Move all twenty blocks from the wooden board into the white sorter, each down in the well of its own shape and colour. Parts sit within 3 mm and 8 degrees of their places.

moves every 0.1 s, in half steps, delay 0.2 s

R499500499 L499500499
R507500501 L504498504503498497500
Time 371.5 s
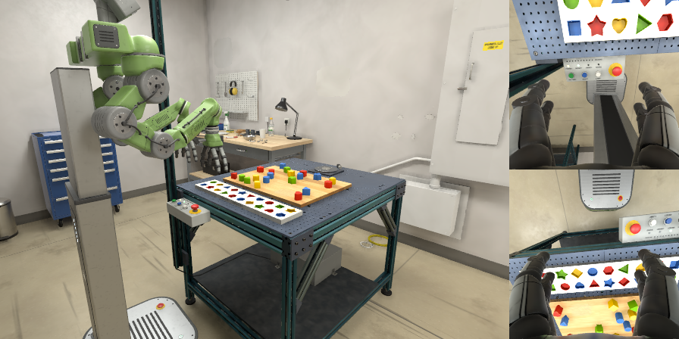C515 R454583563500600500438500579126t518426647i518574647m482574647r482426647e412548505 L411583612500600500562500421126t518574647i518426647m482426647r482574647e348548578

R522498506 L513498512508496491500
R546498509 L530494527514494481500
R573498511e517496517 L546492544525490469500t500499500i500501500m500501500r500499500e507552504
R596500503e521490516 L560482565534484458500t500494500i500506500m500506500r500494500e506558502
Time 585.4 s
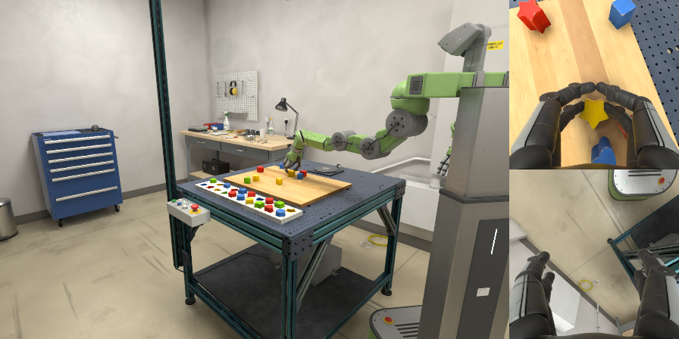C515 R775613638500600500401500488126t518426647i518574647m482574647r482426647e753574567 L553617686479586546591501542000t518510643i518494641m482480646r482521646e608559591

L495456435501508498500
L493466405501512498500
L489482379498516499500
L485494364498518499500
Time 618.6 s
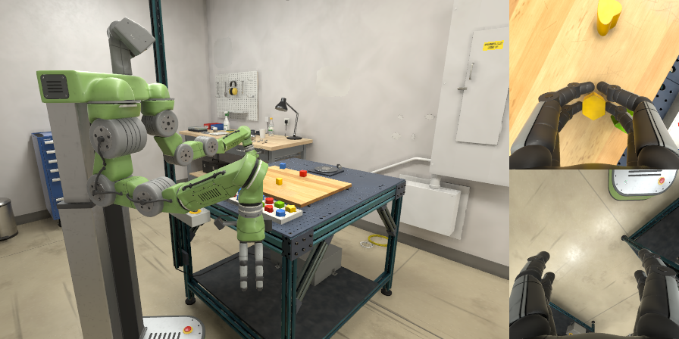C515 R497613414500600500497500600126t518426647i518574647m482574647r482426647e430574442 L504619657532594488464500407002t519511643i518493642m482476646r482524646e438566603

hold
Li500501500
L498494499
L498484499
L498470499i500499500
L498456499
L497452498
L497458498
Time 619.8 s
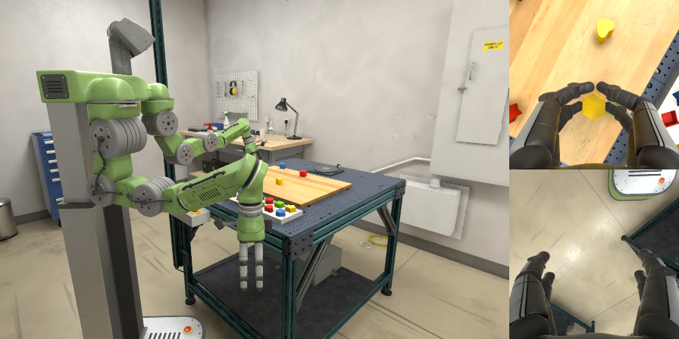C515 R497613414500600500497500600126t518426647i518574647m482574647r482426647e430574442 L502608657533594489466501406002t519510643i518492642m482476646r482524646e437561602

L407500470499470502500
L392502465499466502500
L384508462499462502500
L384520462497462501500
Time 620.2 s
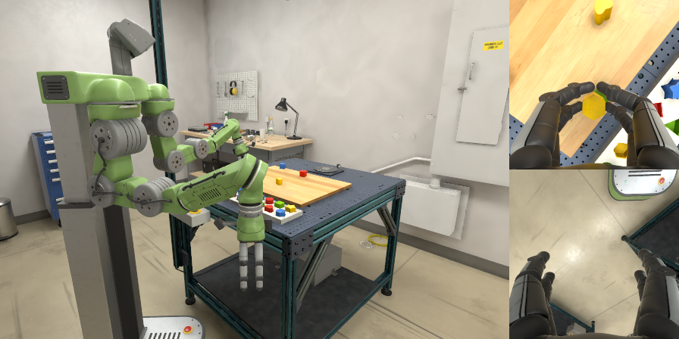C515 R497613414500600500497500600126t518426647i518574647m482574647r482426647e430574442 L487608653534594495483501401002t519510643i518493642m482476646r482524646e428567594

L389528465497464501500
L401530469497468501500
L419528473498474503500
L444524483498482503500
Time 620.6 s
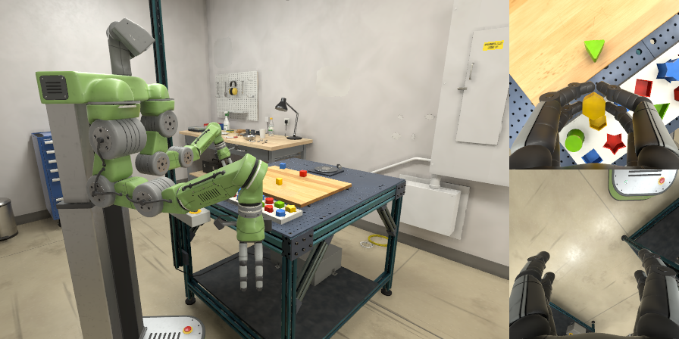C515 R497613414500600500497500600126t518426647i518574647m482574647r482426647e430574442 L461613645535594505513501401001t519510643i518493642m482476646r482524646e410576573

L466516490499490502500
L483508496
hold
hold
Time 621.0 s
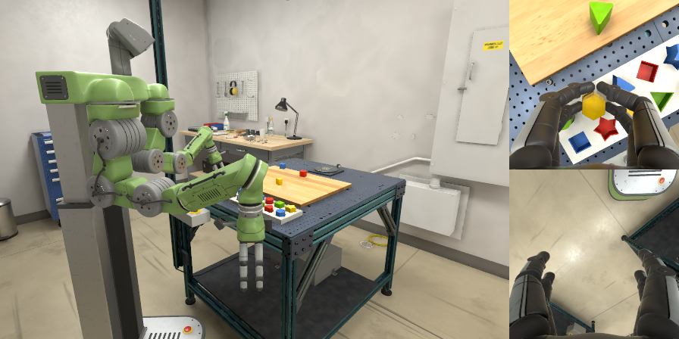C515 R497613414500600500497500600126t518426647i518574647m482574647r482426647e430574442 L453617642533594508522501402001t519510643i518493642m482476646r482524646e407579568

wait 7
L497500501
hold
hold
hold
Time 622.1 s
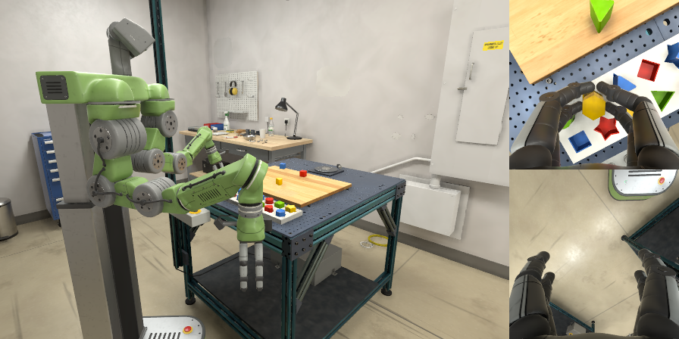C515 R497613414500600500497500600126t518426647i518574647m482574647r482426647e430574442 L453617642533594508522500402001t519510643i518493642m482476646r482524646e407579568

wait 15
L499502502
L499506504498498499500
L501510503
L499510502
L498510499
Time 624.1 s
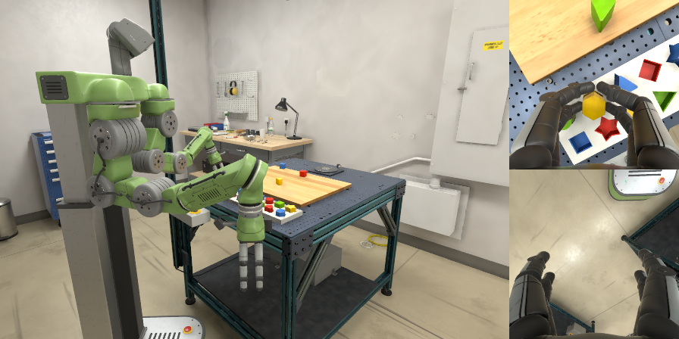C515 R497613414500600500497500600126t518426647i518574647m482574647r482426647e430574442 L453618643533594508522500403001t519510643i518493642m482476646r482524646e407580569

L498510499i500499500
L498512499t500503501i500495501m500512496r500488496
L498512499t500509503i500488504m500505499r500495499
L498512499t500513503i500484504m500500501r500501500
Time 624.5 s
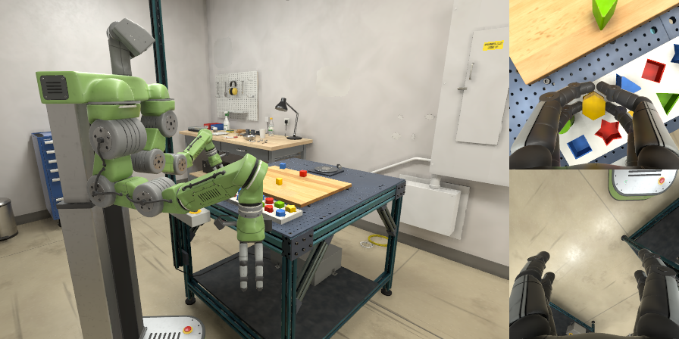C515 R497613414500600500497500600126t518426647i518574647m482574647r482426647e430574442 L453620643533594507523499403001t519510643i518493642m482476646r482524646e407581568

L498508499t500511502i500487503m500499500
hold
hold
Lm500501500
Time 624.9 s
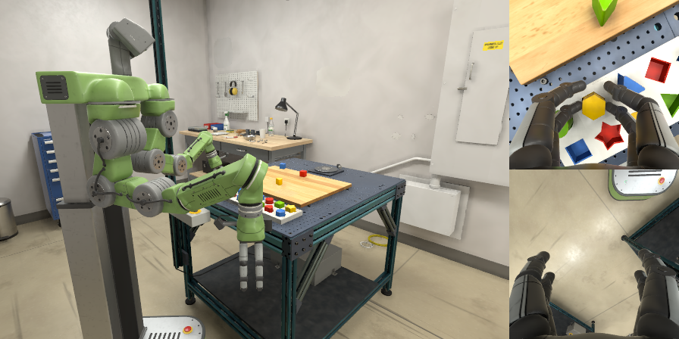C515 R497613414500600500497500600126t518426647i518574647m482574647r482426647e430574442 L453623643533594507523500403028t519523646i518479646m482475647r482525647e407582568

Lm500502500r500499500
L497500501
Lt500503501i500496501m500498500r500502500
Lt500507500i500492500m500493499r500507499
Li500493500m500492499r500508499
Lm500495500r500505500
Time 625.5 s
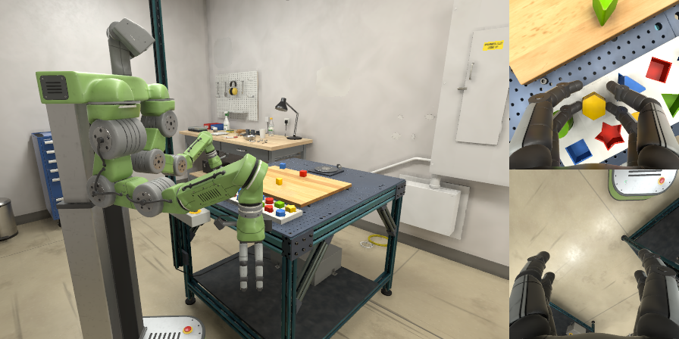C515 R497613414500600500497500600126t518426647i518574647m482574647r482426647e430574442 L453623643533594507523500403037t519527647i518474647m482474647r482527647e407582568

hold
hold
L498496499
L498488499
L498478499
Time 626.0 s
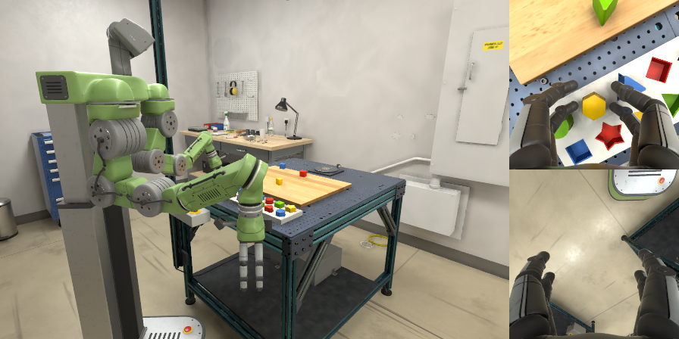C515 R497613414500600500497500600126t518426647i518574647m482574647r482426647e430574442 L453623643533594507523500403048t519532646i518468646m482467647r482533646e407582568

L497462498500498500500
L491452496500494500500
L472454491500484500500
L449464486500470500500
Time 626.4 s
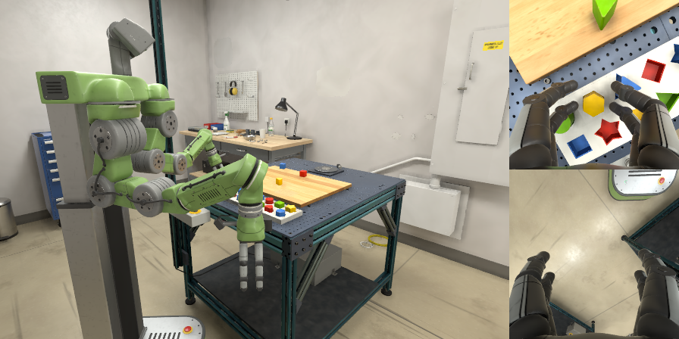C515 R497613414500600500497500600126t518426647i518574647m482574647r482426647e430574442 L453619643533594508523500403048t519532646i518468646m482467647r482533646e407580568

L423478478500454500500
L402490471500442500500
L390498466499434502500
L386502466499432502500
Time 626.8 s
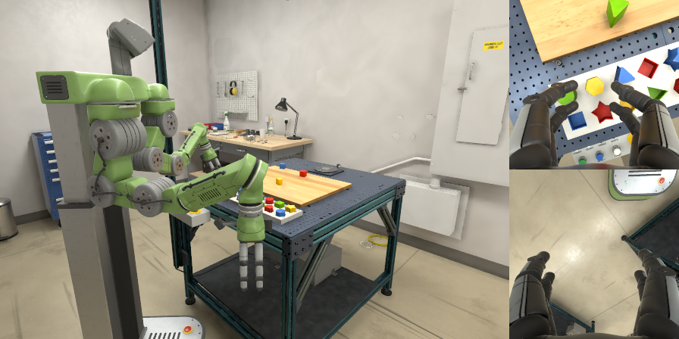C515 R497613414500600500497500600126t518426647i518574647m482574647r482426647e430574442 L443611640531594515543500410048t519532646i518468646m482467647r482533646e404581562

L395502470499436502500
L410504472499446502500
L437508480499462502500
L460510488499476502500
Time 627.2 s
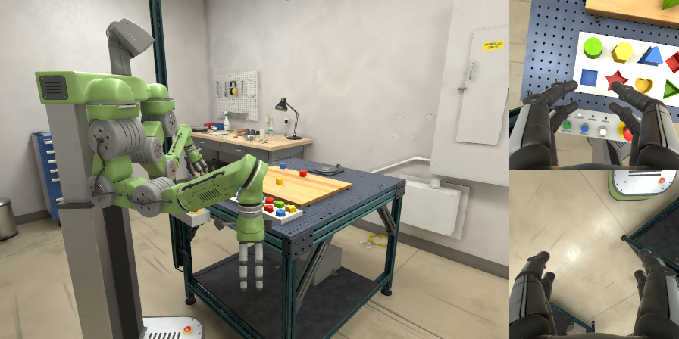C515 R497613414500600500497500600126t518426647i518574647m482574647r482426647e430574442 L420610634521594528580500440048t519532646i518468646m482467647r482533646e400583547

L479506496499488502500
hold
hold
hold
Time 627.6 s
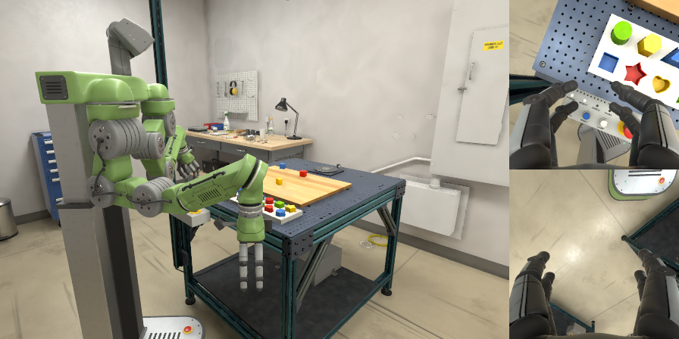C515 R497613414500600500497500600126t518426647i518574647m482574647r482426647e430574442 L411612631515594531590500457048t519532646i518468646m482467647r482533646e401583541

B498499499
B492496496
B482491493
B472486489
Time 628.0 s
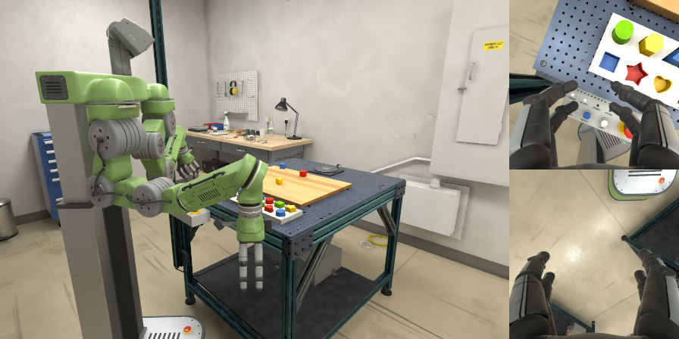C515 R496613413499600500498500600126t518426647i518574647m482574647r482426647e428574441 L411612631514594531590501456048t519532646i518468646m482467647r482533646e400583540

B464481485
B456477481
B450474478
B445473476
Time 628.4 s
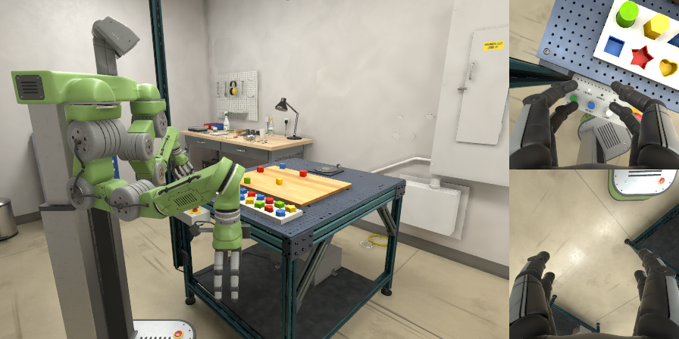C515 R477613400500600500502500600126t518426647i518574647m482574647r482426647e411574432 L401612622516594530588500453048t519532646i518468646m482467647r482533646e387583532

B441471475
B439470474
B438469474
B439470474
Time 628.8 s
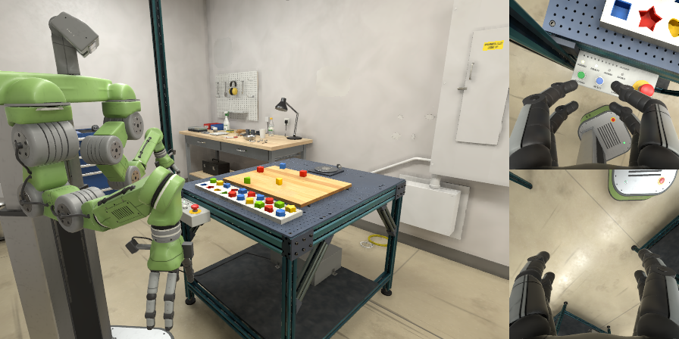C515 R450613383500600500508500600126t518426647i518574647m482574647r482426647e390574421 L388612609517594529585501447048t519532646i518468646m482467647r482533646e371583522

B442471475
B446473477
B452475479
B458479482
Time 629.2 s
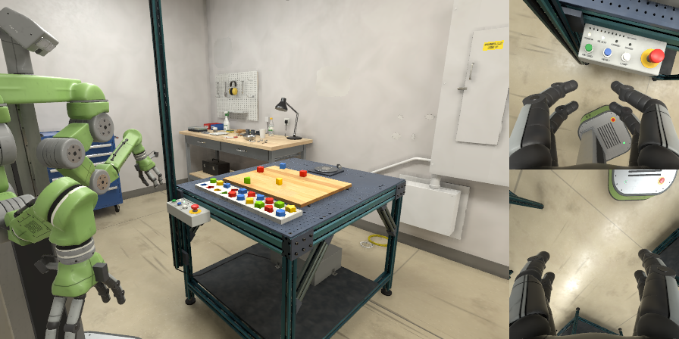C515 R415613365500600500516500599126t518426647i518574647m482574647r482426647e358574407 L370612595520594528581500441048t519532646i518468646m482467647r482533646e347583510

B467483485
B475487489
B484492493
hold
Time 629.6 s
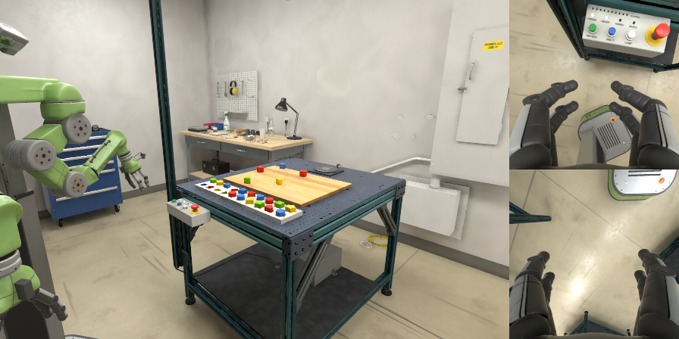C515 R391612355500600500521500598126t518426647i518574647m482574647r482426647e334574399 L358612586522594527578500437048t519532646i518468646m482467647r482533646e329583502

B497501499
B495503498
B491506495
B487508493
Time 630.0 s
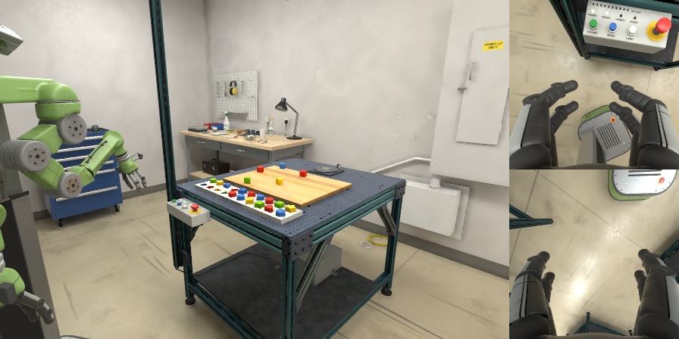C515 R387613354500600500522500598126t518426647i518574647m482574647r482426647e328574398 L357612586521594527577501436048t519532646i518468646m482467647r482533646e324583501

B482510490
B478513488
B474516487
B471518485
